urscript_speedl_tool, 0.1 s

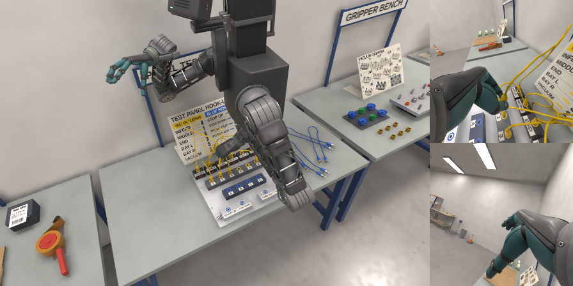R -323 413 750, -29 65 -70, -53 -72 -44, 96, tips 15 -12 123, 21 106 124, 4 106 125, -13 107 122. L -47 911 898, -21 91 36, 87 0 50, 2, tips 17 -34 124, 16 -58 126, 7 -45 62, -10 -43 55. Base. Camera 1109, -6 68 73, 100 9 0

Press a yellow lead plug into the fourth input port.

speedl(in_tool([0.000, 0.000, 0.000, 0.00, 0.00, 0.00]), a=5) # right
rq_move(0) # right
set_thumb([0.000, 0.000, 0.000]) # right
set_index([0.000, 0.000, 0.000]) # right
set_middle([0.000, 0.000, 0.000]) # right
set_ring([0.000, 0.000, 0.000]) # right
speedl(in_tool([-0.082, 0.212, 0.019, 0.20, 0.52, -0.36]), a=5) # left
rq_move(255) # left
set_thumb([0.002, 0.010, 0.004]) # left
set_index([0.000, 0.000, 0.000]) # left
set_middle([0.000, 0.000, 0.000]) # left
set_ring([0.000, 0.000, 0.000]) # left
set_base([0.000, 0.000, 0.00])
